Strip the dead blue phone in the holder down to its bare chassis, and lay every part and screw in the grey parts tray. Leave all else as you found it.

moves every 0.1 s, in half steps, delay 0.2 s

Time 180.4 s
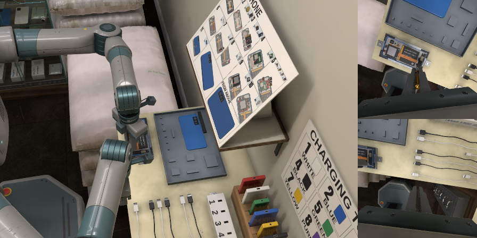C552 R466782385500600500523500403008e446723303 L467794443500600500562500421010e439738522

L497496501500644500500
L497498501500644500500
L498498499500644500500
L498498499500644500500
L498498499500644500500e502486501
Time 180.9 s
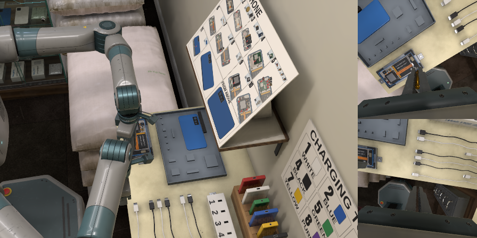C552 R466782385500600500523500403008e446723303 L467794443500600500470500405010e440736523

L497498501500644500500
L497498501500644500500
L496496501500644500500
L497498501500644500500
L496498501498644499500e499490502
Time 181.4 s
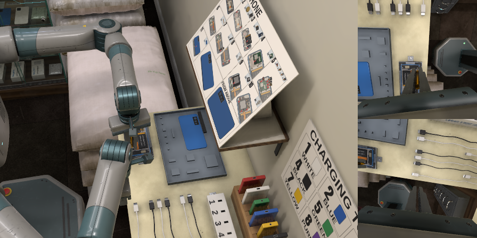C552 R466782385500600500523500403008e446724303 L467794442500600500404500472010e440734523

L497500501498644499500
L497500503498644499500
L497500503501644498500
L495500503501644498500
L496498501501644498500
